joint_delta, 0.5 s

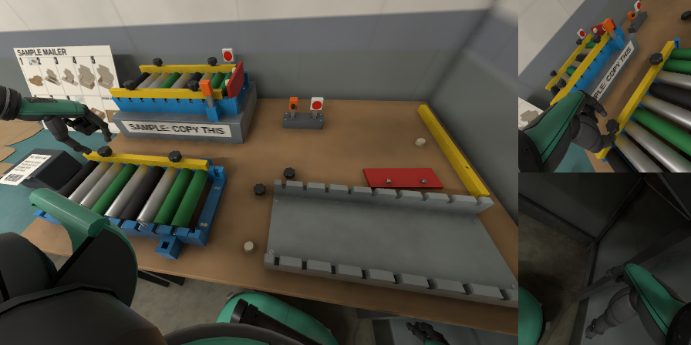R joints -49 12 11 125 19 -30 -3, 224 -289 603, 0 0 -100, 100 0 0, 96, tips 15 -12 123, 21 106 124, 4 106 125, -13 107 122, -28 104 102. L joints 141 130 -100 110 91 -87 -28, 297 563 965, 0 0 -100, -98 19 0, 21, tips 15 -22 125, 15 -72 125, 7 -43 74, -10 -41 66, -22 -39 60. Torso joints 206. Base. Head 24 42. Camera 148 34 1249, 56 30 -77, 40 -91 -7

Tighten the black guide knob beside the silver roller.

Rt500500500i500500500m500500500r500500500 L500500500500500500499557t501528500i506468500m498452551r500500500l500500500 B500500500 E499500
